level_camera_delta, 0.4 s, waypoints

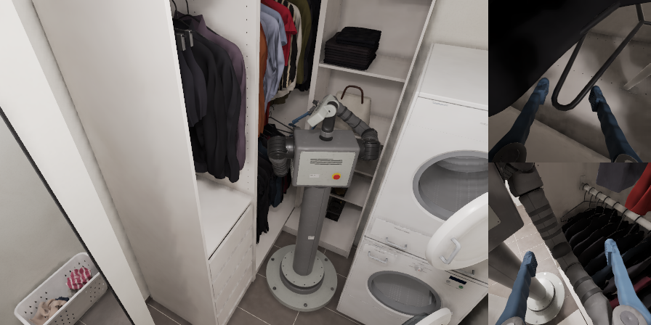R 346 1088 1664, -75 50 -44, -56 -13 81, 124. L 350 1358 2048, -18 38 91, -12 -92 36, 75. Camera 2230, -1 63 77, 100 1 0

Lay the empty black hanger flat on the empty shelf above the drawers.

L505477494527503511500
